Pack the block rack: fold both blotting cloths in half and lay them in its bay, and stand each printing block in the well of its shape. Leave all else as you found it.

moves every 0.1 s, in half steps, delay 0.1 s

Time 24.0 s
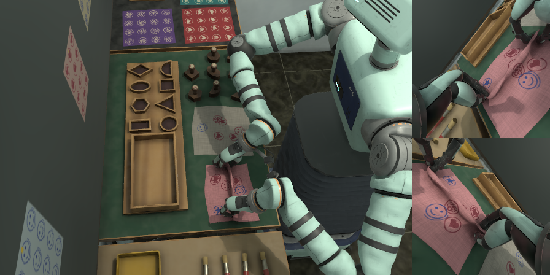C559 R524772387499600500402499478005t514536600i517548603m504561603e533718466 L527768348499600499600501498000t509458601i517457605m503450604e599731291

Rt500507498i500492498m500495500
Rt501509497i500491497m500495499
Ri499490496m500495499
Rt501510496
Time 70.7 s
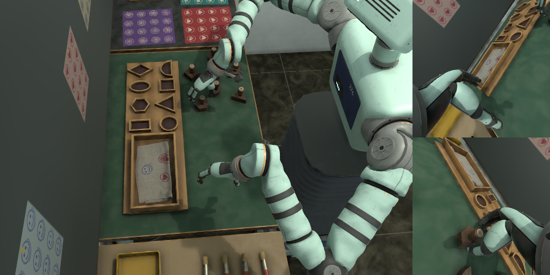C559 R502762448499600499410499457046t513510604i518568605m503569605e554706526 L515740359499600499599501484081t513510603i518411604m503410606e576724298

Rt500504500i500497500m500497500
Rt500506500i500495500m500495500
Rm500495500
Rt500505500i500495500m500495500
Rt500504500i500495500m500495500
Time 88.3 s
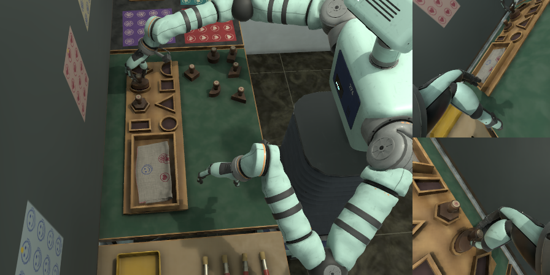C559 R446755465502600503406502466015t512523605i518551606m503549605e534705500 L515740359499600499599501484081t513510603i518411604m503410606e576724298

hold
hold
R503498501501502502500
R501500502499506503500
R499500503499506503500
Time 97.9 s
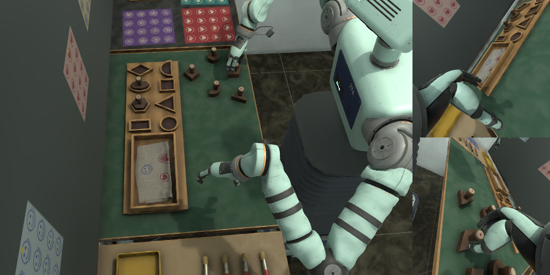C559 R534762488500600500440499420033t513517604i518562605m503562605e589672544 L515740360499600499599501484081t513510603i518411604m503410606e576724298

Rt500504500i500495500m500495500
Rt500504500i500495500m500495500
Rt500504500i500495500m500495500
Rt500504500i500495500m500495500
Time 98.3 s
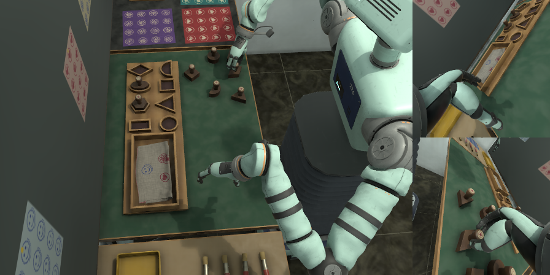C559 R534762488500600500440499420022t513521605i518556605m503556605e589672544 L515740360499600499599501484081t513510603i518411604m503410606e576724298

Rt500505500i500495500m500495500
Rt500499500i500495500m500495500
Rt500504499i500498499m500499499
Rt501512497i500494498m501497499
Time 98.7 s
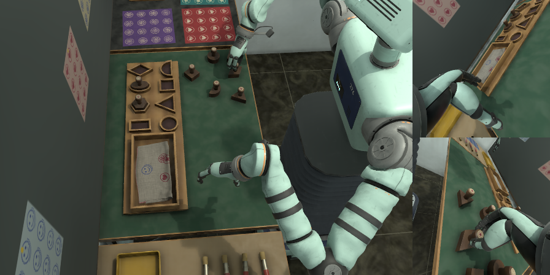C559 R534762488500600500440499420018t513521605i518552606m503552606e589672544 L515740360499600499599501484081t513510603i518411604m503410606e576724298

Rt502520494i499491497m501496498
Rt502520493i499489496m500494497
Rt501517494m500493497
R502498499t501513496i500491497m500494498
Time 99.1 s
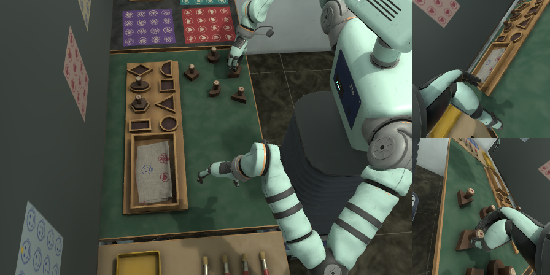C559 R534762488500600500440499420015t513525604i518552605m503553605e589672544 L515740360499600499599501484081t513510603i518411604m503410606e576724298

hold
hold
R502488499
R500478500
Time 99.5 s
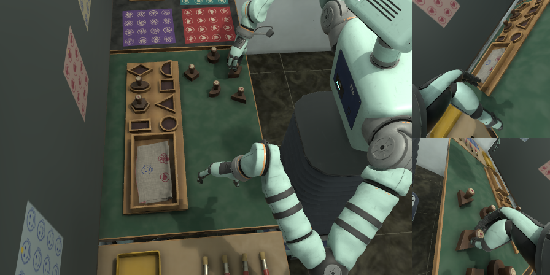C559 R534762488500600499440499420015t513524604i518552605m503552605e589672544 L515740360499600499599501484081t513510603i518411604m503410606e576724298

R500468500501502502500
R498460501
R494456500500502500500
R488454496500504500500
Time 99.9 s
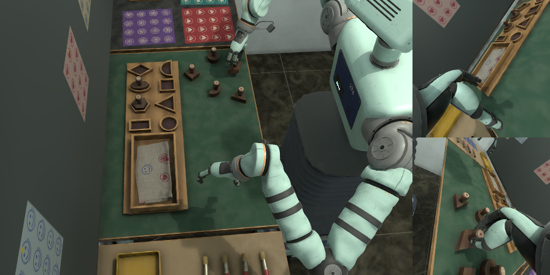C559 R533755488499600500439499421015t513524604i519552605m503552605e590666542 L515740360499600499599501484081t513510603i518411604m503410606e576724298

R475456496498508501500
R462458501500510500500
R447466500500512500500
R433474497500514500500
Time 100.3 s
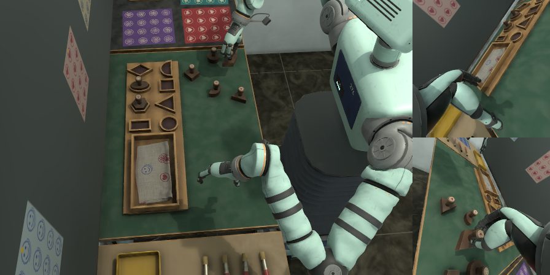C559 R526746488499600500434499424015t513524604i519552605m503552606e591663541 L515740360499600499599501484081t513510603i518411604m503410606e576724298

R424482496500516500500t500515496m501494497
R418488498501516502500t501516495i499490497m501493497e455572506
R416492498501516502500t501518494i498489496
R416494496501516502500t501519494i498488496m500492497
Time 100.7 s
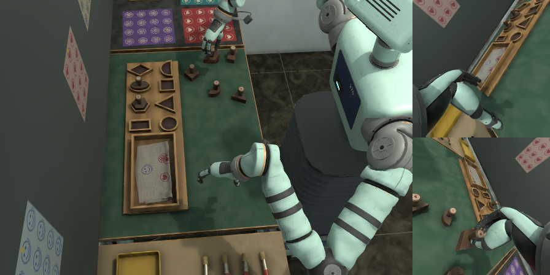C559 R508743487500600500426500433015t513524604i519551605m504552605e583676543 L515741360499600499599501484081t513510603i518411604m503410606e576724298

R414496497501516504500
R414498497501516504500
R414498497501516502500
R413496495501516502500
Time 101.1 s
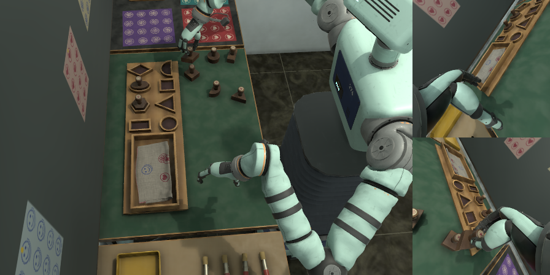C559 R488743487500600499418499442015t513524604i517552605m503552605e571690540 L515740360499600499599501485081t513510603i518411604m503410606e576724298

R413498493501516504500
R411500494503516503500
R411500496503516503500
R413500495501516504500
